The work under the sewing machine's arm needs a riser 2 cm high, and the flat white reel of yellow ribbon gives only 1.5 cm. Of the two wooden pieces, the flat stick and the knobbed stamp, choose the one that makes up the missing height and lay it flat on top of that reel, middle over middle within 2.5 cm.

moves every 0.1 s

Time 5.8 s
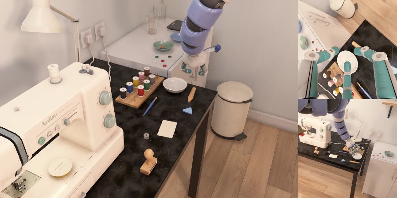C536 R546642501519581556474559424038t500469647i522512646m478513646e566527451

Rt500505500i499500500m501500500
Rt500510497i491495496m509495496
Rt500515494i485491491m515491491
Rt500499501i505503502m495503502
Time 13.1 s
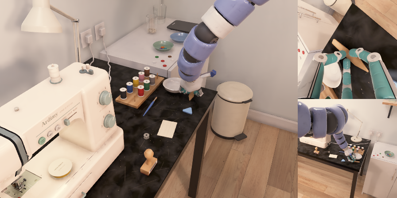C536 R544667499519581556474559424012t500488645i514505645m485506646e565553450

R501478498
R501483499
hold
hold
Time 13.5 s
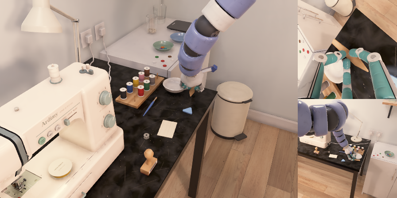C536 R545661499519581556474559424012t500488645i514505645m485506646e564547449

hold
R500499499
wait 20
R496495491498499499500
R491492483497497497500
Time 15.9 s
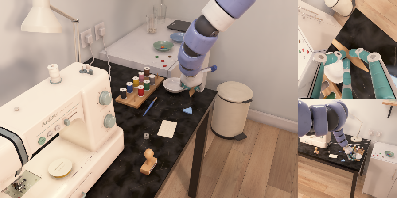C536 R544661499519581555474559423012t500488645i514505645m485506646e564547449

R484487471494494494500e490492487
R479484462492492490500e489492484
R474480453489489486500e483493481
R469478446487486482500e481499479
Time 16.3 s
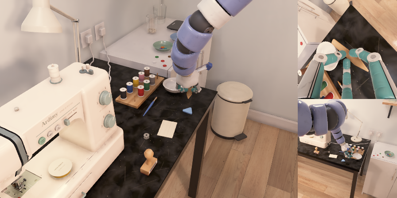C536 R539657488523583551486554417012t500488645i514505645m485506646e561544443

R466478441486484481500
R467479439487482482500
R467480438489481487500
R467479439492480493500
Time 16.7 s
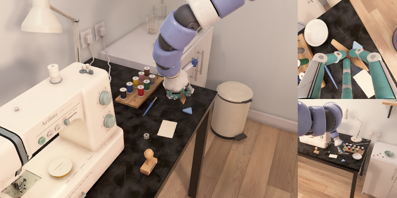C536 R528650468530585544513542410012t500488645i514505645m485506646e554544434

R468481438494479497500e494491461
R468482437496478500500e498491458
R467483437497478501500
R467484437497477502500
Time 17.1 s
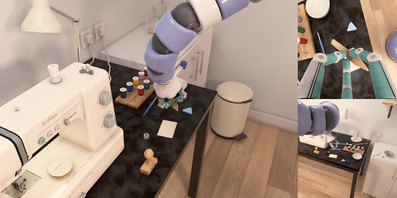C536 R517644448521587545535536414012t500488645i514505645m485506646e553540420

R466484437497476502500
R466486436497476503500e496486457
R467488436498476503500e494483454
R467489436499476504500e492483451
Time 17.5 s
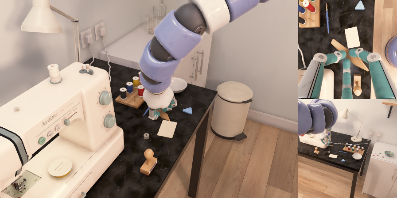C536 R505640428507588546556535425012t500488645i514505645m485506646e552536406

R467491436499476504500e493488453
R465491437499476505500
R465493438499477506500
R464495438499478509500e497494458
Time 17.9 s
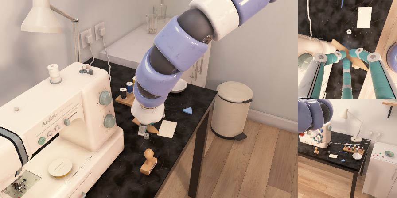C536 R494637407490589545572537442012t500488645i514505645m485506646e550532391

R464497439500479514500e500493454
R463498441500480518500e502493453
R460499442500481521500e505502459
R458500445500483523500e503510462
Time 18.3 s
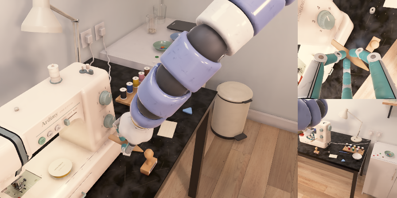C536 R480637387465585540576550460012t500488645i514505645m485506646e550531376

R452502450500485523500e497519469
R448504455499487523500e492528477
R447506468499491519500e484531484
R448508480499495516500e481535490
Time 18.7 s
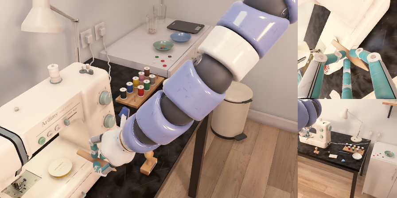C536 R465637373443575534569566469012t500488645i513505645m485506646e548538367

R452508495500498511500e479533497
R456507505500500507500
R463507511
R469506514
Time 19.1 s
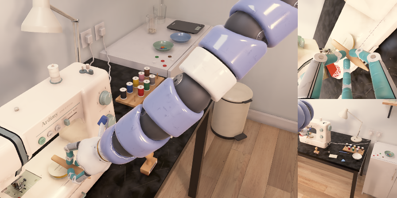C536 R447640370434568531562573470012t500488645i513505645m485506646e541547365

R476506514
R481505512
R486504510
R490502508
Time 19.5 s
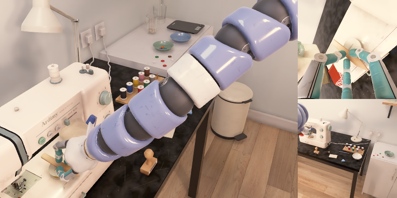C536 R441642373434568531562573470012t500488645i514505645m485506646e538553366

R494500506
hold
hold
hold
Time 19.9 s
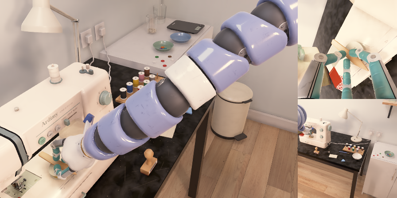C536 R438642375434568531561574470012t500488645i514505645m485506646e538555366

hold
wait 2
R502500501
hold
hold
